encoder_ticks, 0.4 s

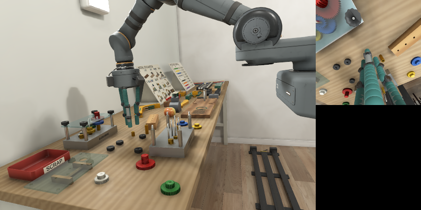R joints -10 18 48 85 -15 55 -36, 642 -41 856, 0 0 -100, 21 -98 0, 28. Torso joints 742. Base. Camera 268 638 1062, 35 -92 -19, -94 -34 -8
1940,2258,2596,3011,1882,2674,1643,28,742,0,0,2048

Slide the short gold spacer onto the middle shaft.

1936,2265,2642,3018,1901,2612,1658,28,742,0,0,2048
